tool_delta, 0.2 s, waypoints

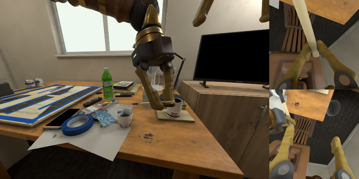R 185 -80 201, 0 100 0, 98 0 -19, 100. L 60 85 176, 18 90 -39, 91 -1 42, 14. Camera 267, 0 30 95, 100 0 0

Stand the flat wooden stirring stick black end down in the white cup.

R500500500 L513491458499478498492
